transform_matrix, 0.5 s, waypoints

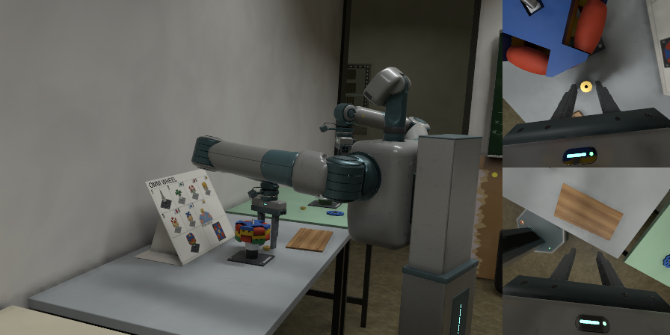R 421 -314 255, 0 0 -100, 66 -75 0, 52. L 522 0 25, 0 0 -100, 100 6 0, 46. Base. Camera -627 1360 540, 67 -73 -13, -73 -68 4
right matrix: 0.751 0.660 0.001 0.421 0.660 -0.751 -0.001 -0.314 0.000 0.002 -1.000 0.255; gripper: 0.052
left matrix: -0.061 0.998 -0.001 0.522 0.998 0.061 0.002 0.000 0.002 -0.001 -1.000 0.025; gripper: 0.046
base: 0.000 0.000 0.000

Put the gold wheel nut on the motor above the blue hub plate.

left matrix: -0.061 0.998 -0.001 0.522 0.998 0.061 0.002 0.000 0.002 -0.001 -1.000 0.016
